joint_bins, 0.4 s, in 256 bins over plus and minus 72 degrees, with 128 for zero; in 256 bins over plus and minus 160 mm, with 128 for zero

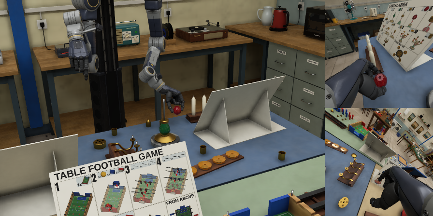R joints 86 7 -35 134 17 -104 -12, 304 -400 368, 0 0 -100, 88 -47 0, 38, tips 15 10 124, 15 83 126, 6 44 74, -10 40 66, -21 39 59. L joints -66 -5 11 74 -48 -74 148, 375 73 79, 46 -20 -87, -40 -92 0, 24, tips 15 -20 124, 15 -72 126, 6 -44 67, -10 -40 59, -21 -40 54. Torso joints 835. Base. Camera 1548 -1180 811, -66 64 -39, 71 71 -3

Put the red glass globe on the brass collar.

128 128 128 128 128 128 128 103 128 128 128 128 128 128 128 128 128 128 128 128 128 128 128 130 134 128 151 131 118 97 24 128 128 128 128 128 128 128 128 125 128 127 127 128 127 126 128 128 128 128
